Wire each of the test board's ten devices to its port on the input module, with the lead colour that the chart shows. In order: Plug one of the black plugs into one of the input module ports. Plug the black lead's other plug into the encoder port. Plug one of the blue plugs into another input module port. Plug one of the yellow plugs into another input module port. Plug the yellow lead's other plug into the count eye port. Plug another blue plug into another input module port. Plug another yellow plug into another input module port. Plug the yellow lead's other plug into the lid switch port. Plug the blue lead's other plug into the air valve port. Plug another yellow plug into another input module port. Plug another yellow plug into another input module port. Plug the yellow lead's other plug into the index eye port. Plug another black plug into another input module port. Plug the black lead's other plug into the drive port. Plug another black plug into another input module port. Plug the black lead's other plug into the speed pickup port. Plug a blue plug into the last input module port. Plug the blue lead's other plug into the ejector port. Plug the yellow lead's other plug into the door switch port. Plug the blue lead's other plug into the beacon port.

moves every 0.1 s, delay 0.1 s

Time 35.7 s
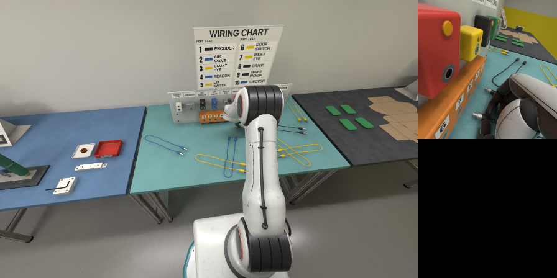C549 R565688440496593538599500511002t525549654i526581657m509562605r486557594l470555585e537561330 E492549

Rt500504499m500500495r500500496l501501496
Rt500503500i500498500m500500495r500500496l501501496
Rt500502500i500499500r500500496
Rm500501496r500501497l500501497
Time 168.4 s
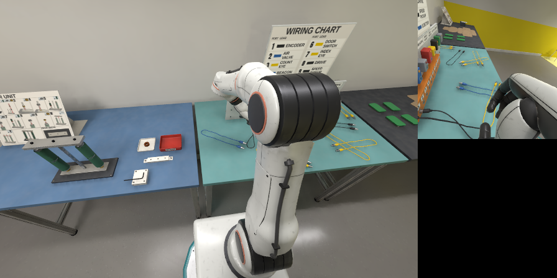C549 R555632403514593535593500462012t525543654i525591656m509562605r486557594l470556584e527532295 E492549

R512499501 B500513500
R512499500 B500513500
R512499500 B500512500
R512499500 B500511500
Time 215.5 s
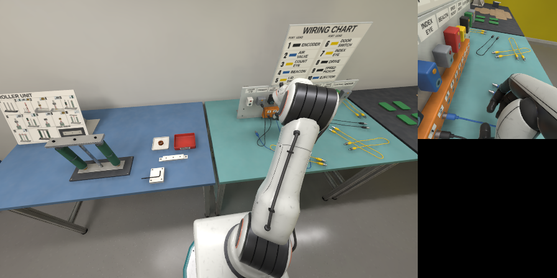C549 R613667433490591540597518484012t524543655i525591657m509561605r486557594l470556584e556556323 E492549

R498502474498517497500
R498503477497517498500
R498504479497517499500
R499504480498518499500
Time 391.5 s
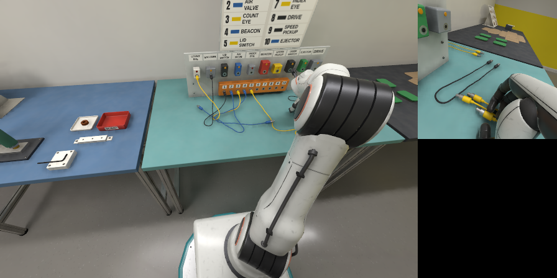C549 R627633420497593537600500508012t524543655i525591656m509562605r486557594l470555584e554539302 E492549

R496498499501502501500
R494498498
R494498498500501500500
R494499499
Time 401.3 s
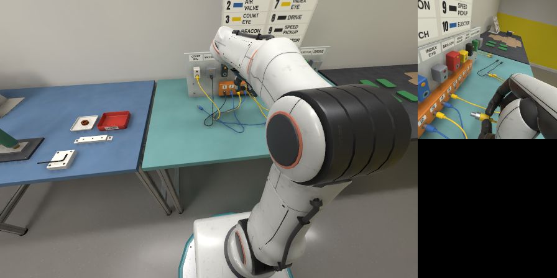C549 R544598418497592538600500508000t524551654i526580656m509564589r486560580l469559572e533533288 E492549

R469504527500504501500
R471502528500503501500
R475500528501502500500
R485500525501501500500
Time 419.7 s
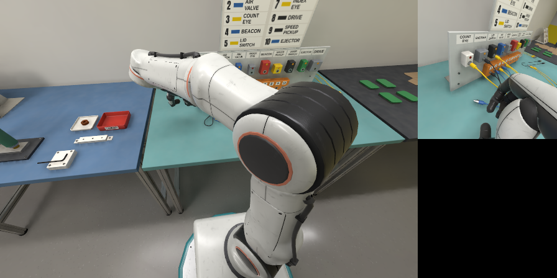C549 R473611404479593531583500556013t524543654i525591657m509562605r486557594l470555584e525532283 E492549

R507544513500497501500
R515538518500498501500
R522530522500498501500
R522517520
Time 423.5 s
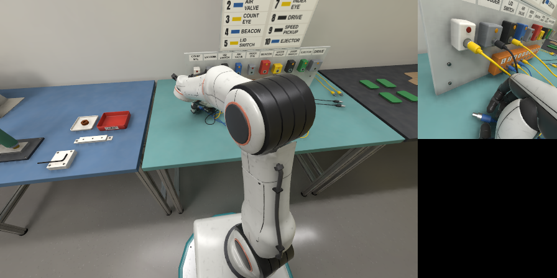C549 R492635426478593530580500560012t524543654i525590657m509562605r486557594l470555584e524536297 E492549

R501502499
R501502499
R501499499t500500501
R501499500t500500501
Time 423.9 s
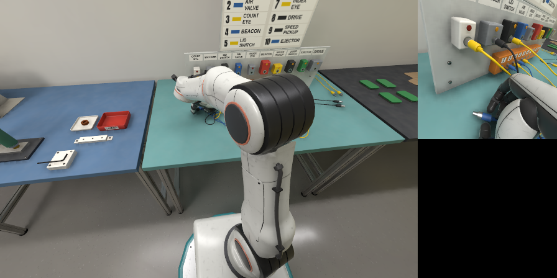C549 R492635426478593530580500560012t524543654i525590656m509562605r486557594l470555584e524536297 E492549

R501499500i499500501
hold
hold
hold
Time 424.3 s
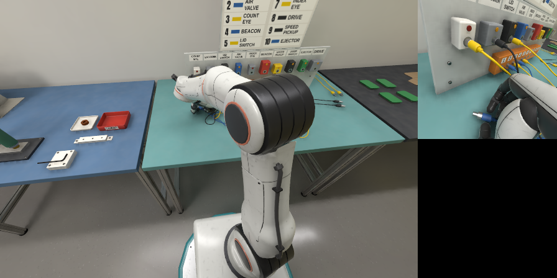C549 R492635426478593530580500560012t524543655i524590657m509562605r486557594l470555584e524536297 E492549

hold
hold
hold
hold
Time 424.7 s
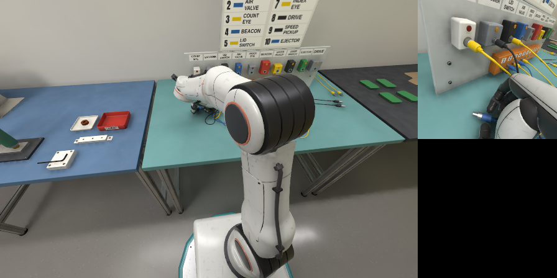C549 R492635426478593530580500560012t524543655i524590657m509562605r486557594l470555584e524536297 E492549

hold
Rt501499501
hold
hold
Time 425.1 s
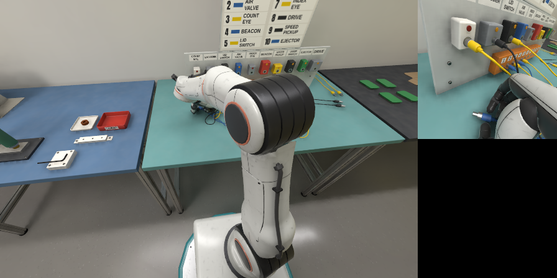C549 R492635426478593530580500560012t525543655i524590657m509562605r486557594l470555584e524536297 E492549

hold
Rt500499500i500500499
Rt499499500
hold
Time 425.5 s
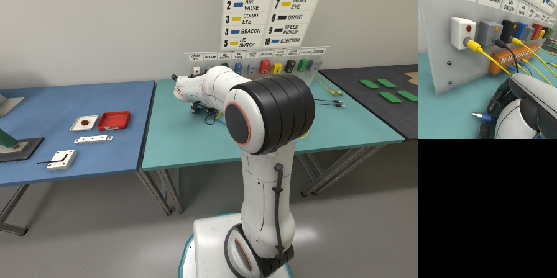C549 R492635426478593530580500560012t525543655i525590656m509562605r486557594l470555584e524536297 E492549

hold
hold
Ri500500501
hold
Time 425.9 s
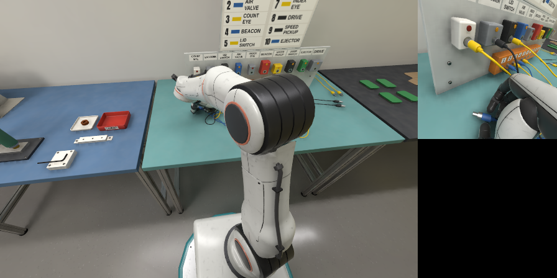C549 R492635426478593530580500560012t525543655i525590656m509562605r486557594l470555584e524536297 E492549

hold
Rt499500500
hold
hold
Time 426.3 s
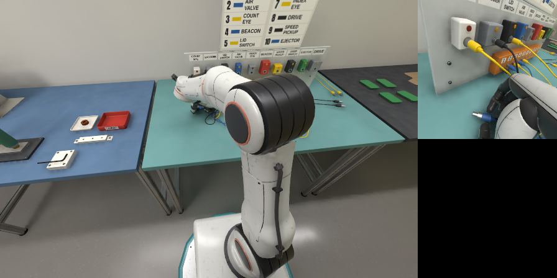C549 R492635426478593530580500560013t524543655i525591657m509562605r486557594l470555584e524536297 E492549

hold
Rt500503500i500497500
Rt500505500i500495500
Ri500495500
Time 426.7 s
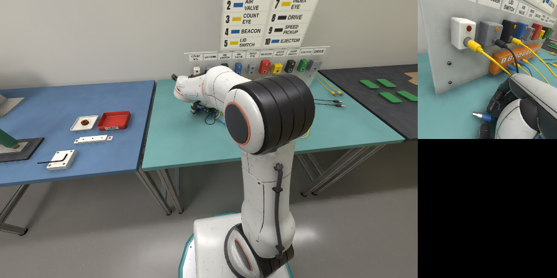C549 R492635426478593530580500560010t524544655i525589657m509562605r486557594l470555584e524536297 E492549

R501500500t500503500i501495500
Rt500502500i501495500
Rt500502500i501495500
R501500499t500503500i500495500
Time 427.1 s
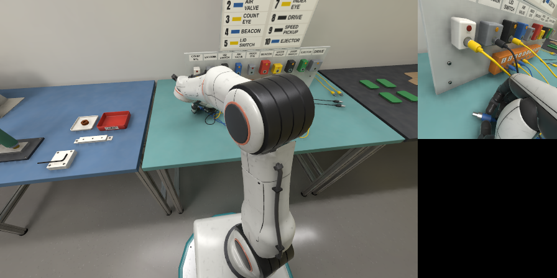C549 R492635426478593530580500560003t525548654i526583657m509562605r486557594l470555584e524536297 E492549

Rt500499500i500499500
Rt500503499i500496498m500500499r500500499l501500499
R500501499t500507497i501492496m500500496r500500496l501501497
Rt501510496i502490495m500500495l501501496
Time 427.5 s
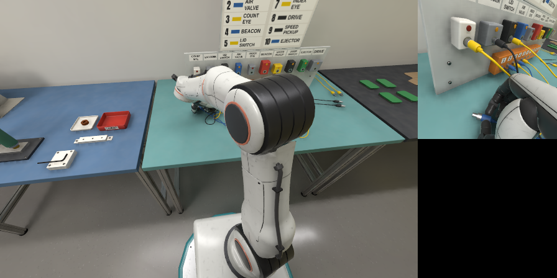C549 R492635426478593530580500560001t525549654i526581657m509562604r486557593l470555584e524536297 E492549

Rm500500495r500500496l501501496
Rm500500495r500500496l501501496
Rm500500496r500500496
Ri501491496m500500496r500501496l500501497
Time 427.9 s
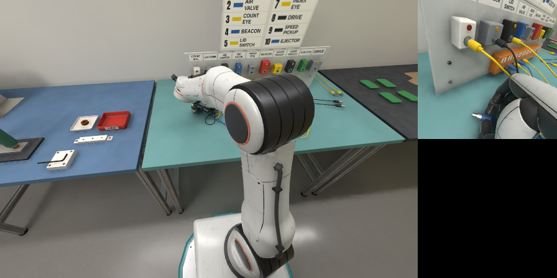C549 R492635426478593530580500560000t525550654i526579656m509562597r486557588l471557578e524536297 E492549

Rm500500496r500501496l500500497
hold
Rt501509497m500500496r500501496l500501497
hold
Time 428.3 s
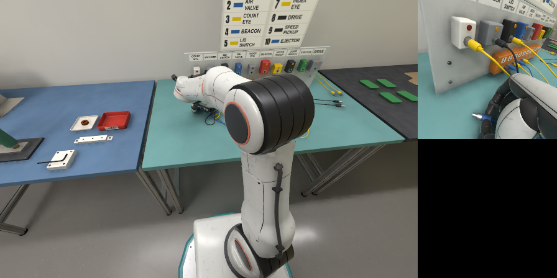C549 R492635426478593530580500560000t525550654i526579656m509562593r486557584l470557575e524536297 E492549

Rm500501497r499501498l500501498
R501500500i502490495m500502498r499502498l500501499
hold
hold
Rt501510496r500502499
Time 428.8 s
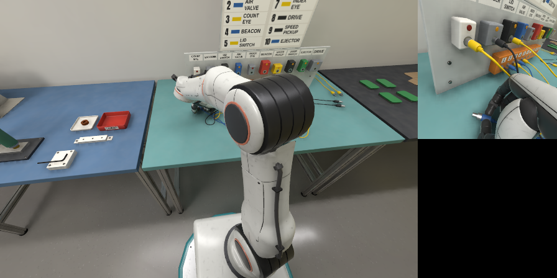C549 R492635426478593530580500560000t525550654i526579656m510564589r486561579l469559572e524536297 E492549

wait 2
R501496500
R501492499
R501488494t500508497i501492496
R501487488500499501500t500505499i501495498l500500499
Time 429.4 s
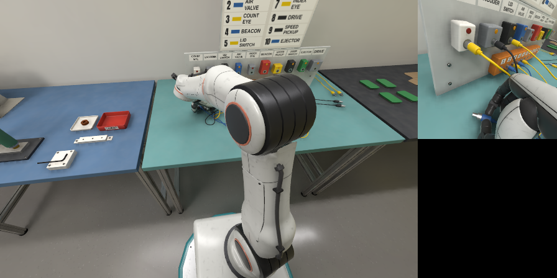C549 R492633426478593530580500560000t525550654i526579657m510564589r486561579l469559572e524536297 E492549

R501486477t500504499
R501487468500499500500
R502487463t501506498i501494497l501500500
R505487463i501493497
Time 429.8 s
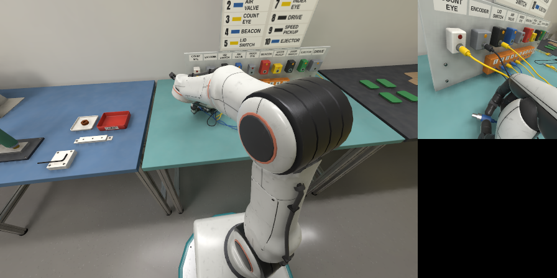C549 R493627413477592531579500561001t524550655i526580657m510564589r486561579l469559572e529532284 E492549

R509485467499503501500t501508497i501492496
R514482470499506501500t501509497i502491496
R518480474499508500500t501510496i502491495
R521479476499509500500t501510496i502490495
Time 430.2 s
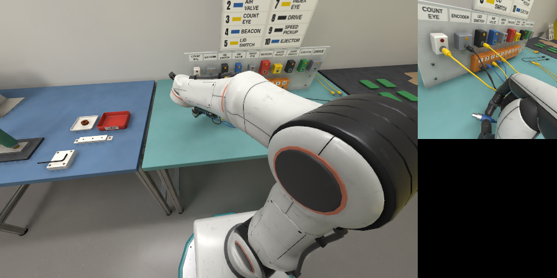C549 R498620400478592533584500555000t524550655i526579657m510564589r486561579l469559572e536530271 E492549

R522478479498509500500
R523478482498509499500
R527480490499510499500
R531482498499510500500
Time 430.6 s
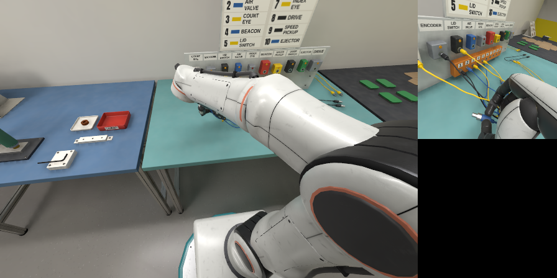C549 R508610393483592535591501543000t524550655i526579657m510564589r486561579l469559572e540530264 E492549

R533483504499510500500
R533484506499510499500
R533483507500510499500
R533483507500510499500
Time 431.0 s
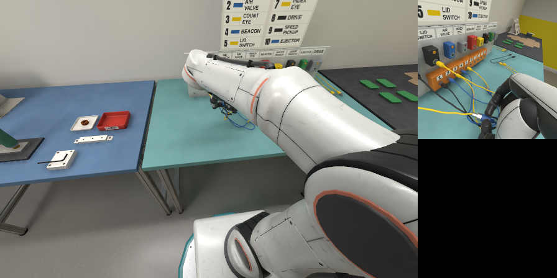C549 R523603395488592537596501529000t524550655i526579657m510564589r486561579l469559572e540530263 E492549

R532485511500510499500t501509496i501492495
R529489516500509499500t501510496i501491495
R523494523500507499500i502490495
R517498529500505499500
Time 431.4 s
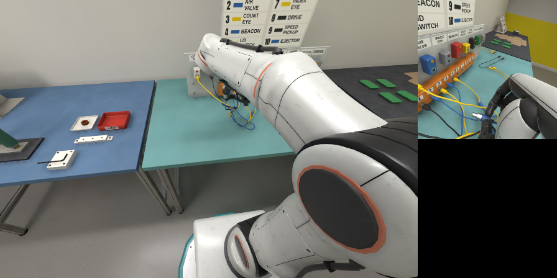C549 R535598402492593537599501517000t524550655i526579657m510564589r486561579l469559572e537530269 E492549

R513501533500504499500
R511501534501504499500
R511501534501504500500
R511500535501504500500
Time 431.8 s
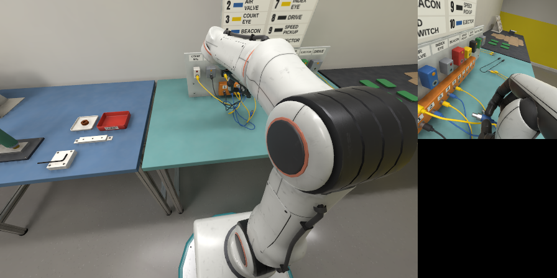C549 R540599414495593537599501511000t524550655i526579657m510564589r486561579l469559572e535531280 E492549

R511500535501504500500
R510500535501503499500
R508500535501502499500
R506499535502502500500
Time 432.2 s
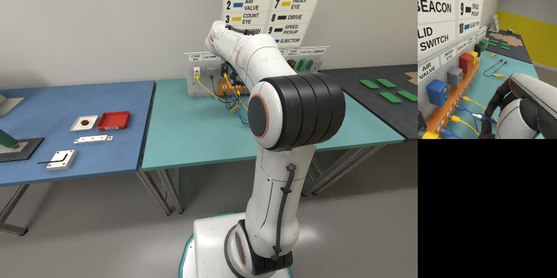C549 R545599432497593536600501505000t524550655i526579657m510564589r486561579l469559572e532537301 E492549

R503499527
R500499517
R499498510
R499498507501500500500t501509496i501492496
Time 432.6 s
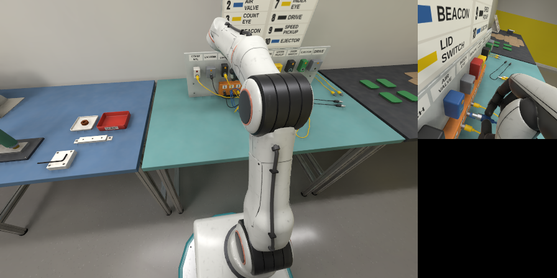C549 R545599442497593537600501504000t524550655i526579657m510564589r486561579l469559572e531541310 E492549

R499498505t501508496i501493496
R500500504t501505498i501496498
R500500503
R500500502
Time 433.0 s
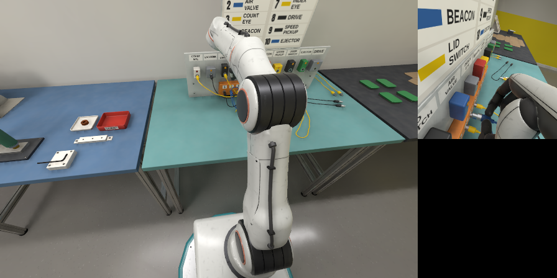C549 R545599444497593537600501504000t524550655i526579657m510564589r486561579l469559572e530542312 E492549

R500499501
R500499500
hold
hold
R500499500
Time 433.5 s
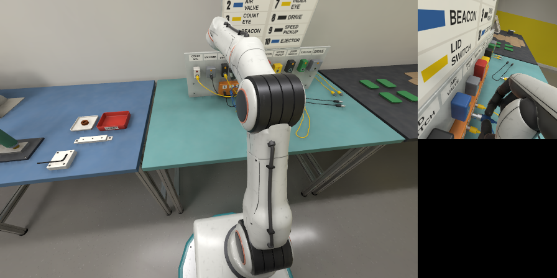C549 R545600444497593538600501504000t524550655i526579657m510564589r486561579l469559572e530542312 E492549

R500498501
R500498502500501500500
R500498502
hold
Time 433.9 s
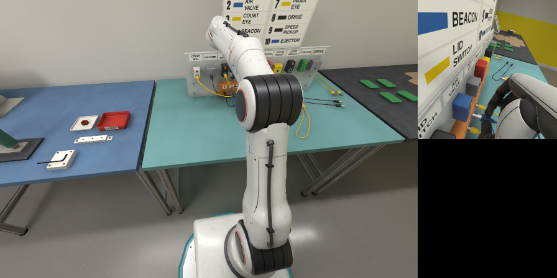C549 R545599446498593538600501503000t524550655i526579657m510564589r486561579l469559572e530543314 E492549

R501498501
hold
R501499500
R500500500
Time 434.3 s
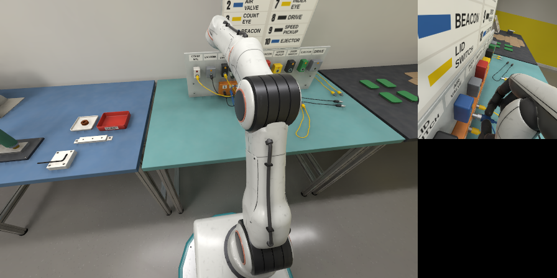C549 R545599446498593538600501503000t524550655i526579657m510564589r486561579l469559572e530544314 E492549

R500499501
R501499501
R501498501
R500499501
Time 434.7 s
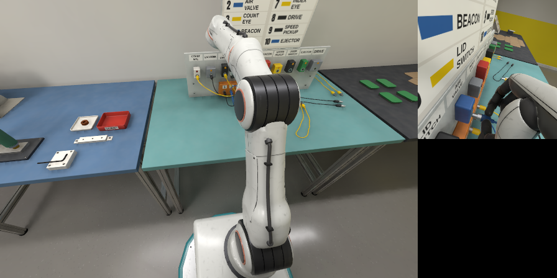C549 R545599447498593538600501503000t524550655i526579657m510564589r486561579l469559572e530544315 E492549

hold
R500499500
R500499500
hold
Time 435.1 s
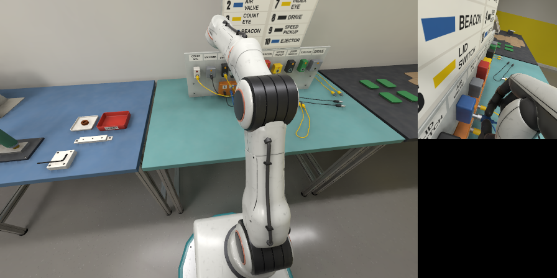C549 R545599447498593538600501503000t524550655i526579657m510564589r486561579l469559572e530545315 E492549

R501499501
R501499502
R501499499i501495497
Rt502506497i501494497
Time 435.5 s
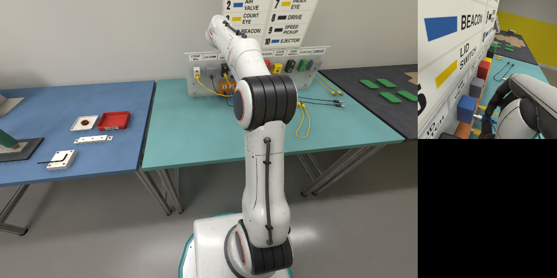C549 R545599448498593538600501503000t524550655i526579657m510564589r486561579l469559572e530545316 E492549

hold
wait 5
R501499500
R500500501t501507497
Ri501493497
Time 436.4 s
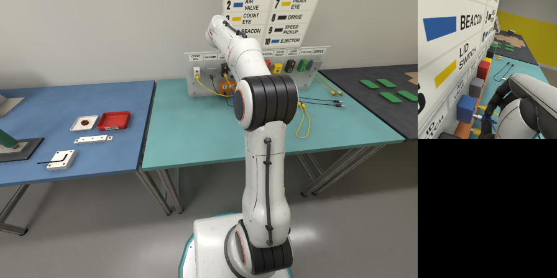C549 R545599448498593538600501503000t524550655i526579657m510564589r486561579l469559572e530545316 E492549

R500499501t502509496i501492496
R500499502t502510496i501490495
Rt503511495i502489494
R500499502t503513494i502488493
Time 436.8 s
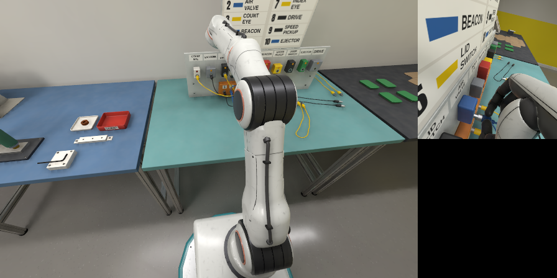C549 R545599448498593538600501503000t523551655i526579657m510564589r486561579l469559572e530545317 E492549

Rt504514493i503487492
hold
R501500501i503487493
hold
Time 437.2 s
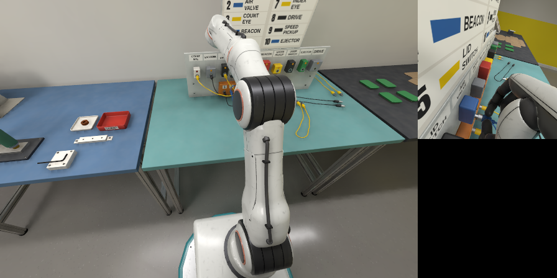C549 R544599449498593538600501503000t524551654i527579657m510564589r486561579l469559572e530545317 E492549

R501499499
R500499499
hold
hold
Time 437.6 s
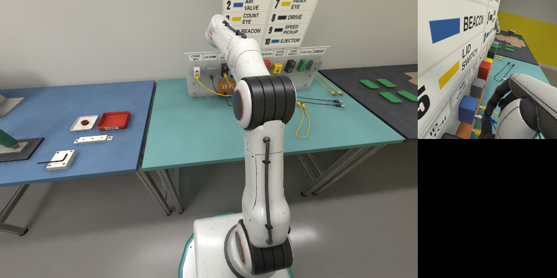C549 R545599449498593538600501503000t524551654i528579657m510564589r486561579l469559572e530545317 E492549

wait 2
Rt503513494
R501500500t501506497i500494497
Rt500499500i500500501
Ri500501500
R501500499t500498500i500502500
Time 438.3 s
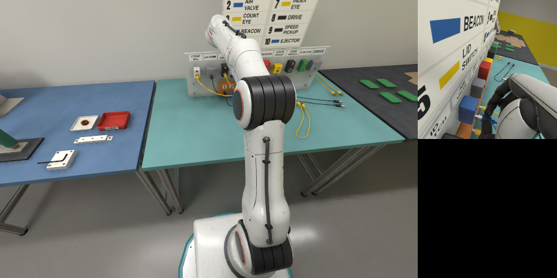C549 R545599449498593538600501503000t524550654i527579657m510564589r486561579l469559572e530545317 E492549

Rt500498500i500503500
Rt500496500i500504500
Rt501495500i499507499m500498507r500499502l500499502
Rm500499508r500497509l501497507
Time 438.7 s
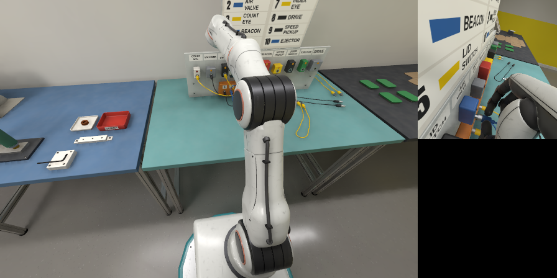C549 R545599449498593538600501503006t524547654i527583657m510564589r486561579l469559572e530545317 E492549

Rt501500500i498503500m499499508r500498506l501498505
Rt500502500m499500508r500498509l501498508
Rm500499508r500499507
Rm500500503r500499506l500499506
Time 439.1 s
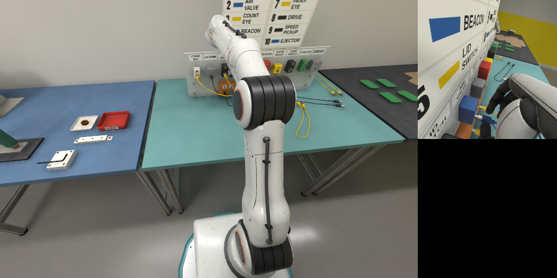C549 R545599449498593538600501503008t525546654i525587657m509562601r486558589l470556580e530545317 E492549

R500499499500499500500m500500503
R500500498500498499500r500500501
R500501497500498499500l501500501
R500500496500497500500m500500501
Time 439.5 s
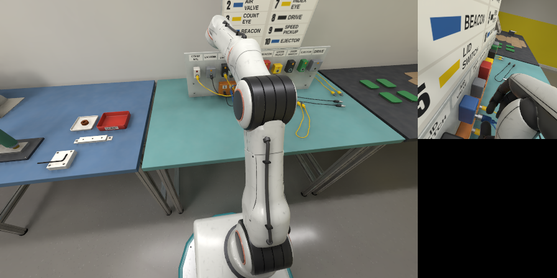C549 R545600448498593537600500505007t524546654i525587657m509562605r486557593l469555584e530545316 E492549

R500500497
hold
hold
hold
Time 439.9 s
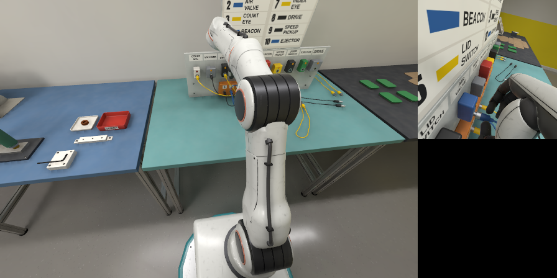C549 R544600448497593537600500507007t524546654i525587657m509561605r486558593l470555585e530544315 E492549

hold
Rt500504500i501494499
hold
Rt500504500i500495500
Rt500498500i500496500
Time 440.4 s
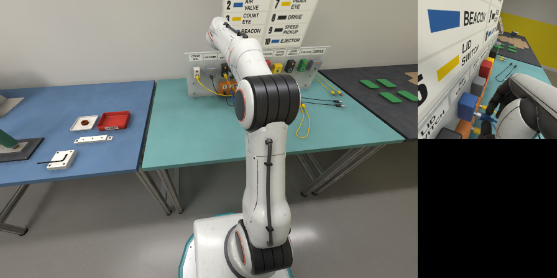C549 R544600448497593537600500507002t524549655i526583657m509561605r486558593l470555585e530544315 E492549

Rt500502498i500497498l500500499
Rt501509495i502491494m500500496r500500496l500500497
R500499499t502517493i503486492l501500496
Rt502516493m500500495r500500496l501501496
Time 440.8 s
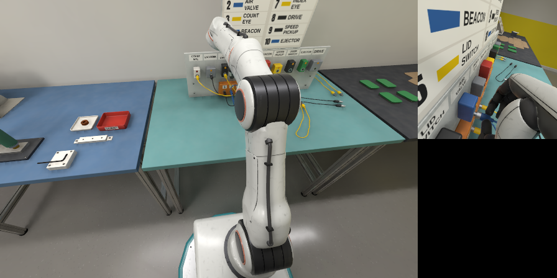C549 R544600448497593537600500507000t525551653i526580655m509562602r486558590l470555582e530544315 E492549

Rt502516494i503485493m500500495r500500496l501501496
Rr500500496l501501496
Rt501511495i501488494m500500496r500501496l500501497
R500499499t501512494i500487493m500500496r500501496l500501497
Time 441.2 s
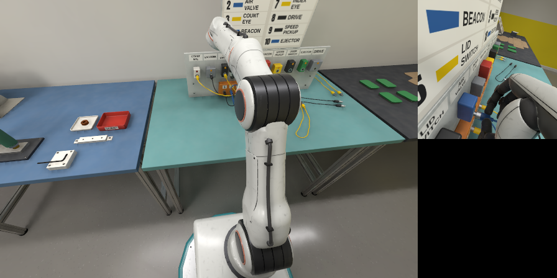C549 R544600448497593537600500507000t525552654i528581656m509562597r486558586l471557577e530544315 E492549

Rt501513493i501486492m500500496r499501496l500501497
Rt501509496i502490495m500500496r499501496l500501497
Rt501506497i501493497m500500496r499501496l500501497
Rm500501497r500502497l500501498
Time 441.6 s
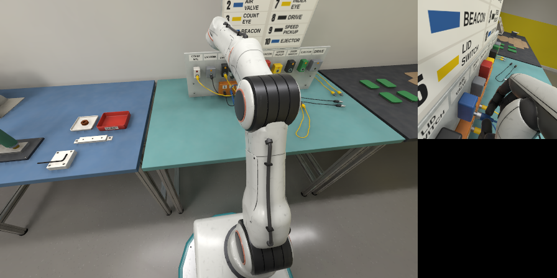C549 R544600448497593537600500507000t524551654i526580656m509562591r486559581l470558573e530544315 E492549

Rm500502498l500501499
Rr500502499
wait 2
R500499500
R500499501
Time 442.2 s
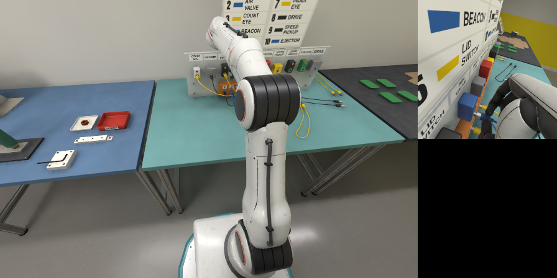C549 R544600448497593537600500507000t525551654i526581656m509564589r486561579l469559572e530544315 E492549

R501498502
R501498502t502508497i502491496
R500498502t502510496i502490495
R500498503t502512495i502488494
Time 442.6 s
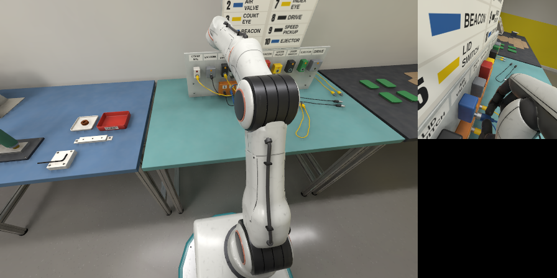C549 R545599448497593537600501507000t524551654i526580656m509564589r486561579l469559572e530544316 E492549

R500498503t503514494i503487493
R500499503t504515493i503486492
R500499504t504516492i503485491
R500499504t504517492i502484491
